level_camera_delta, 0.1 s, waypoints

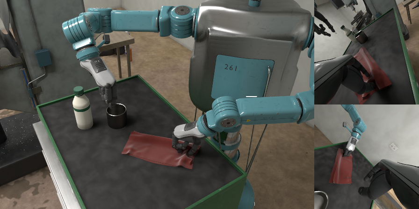R -147 510 686, -1 100 1, 60 1 -80, 12, tips 15 28 124, 15 66 125, 6 44 74. L 91 671 636, 0 100 0, 96 0 -30, 11, tips 15 -28 124, 15 -64 125, 6 -43 74. Camera 687, 0 61 80, 100 0 0

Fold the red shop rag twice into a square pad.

R500500500500499500499t500500500i500500500m500500500 L496503502500500501491t500495500i500507500m500500500
